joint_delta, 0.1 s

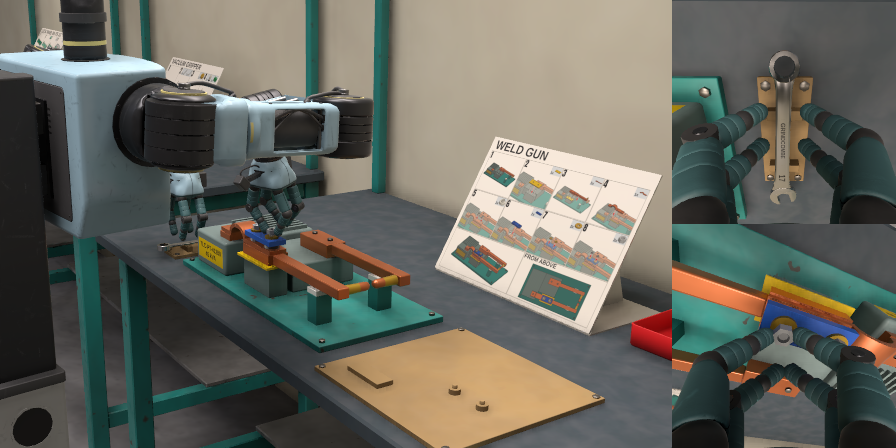R joints 85 4 -93 87 -104 83 160, 447 84 132, 17 5 -98, -26 97 1, 13, tips 19 -15 131, 19 14 131, -19 7 128, -19 -7 128. L joints 96 72 -121 93 -89 65 103, 448 426 40, 0 0 -100, 11 99 0, 27, tips 19 22 131, 19 -22 131, -19 -22 131, -19 22 131. Torso joints 767. Base. Camera -526 -1288 611, 61 75 -27, 78 -63 1

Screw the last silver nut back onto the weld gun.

R500502500501503495467487t500504499i500493498m500498499r500502499 L500500500500500500500501t500500500i500499500m500499500r500501501 B500500500
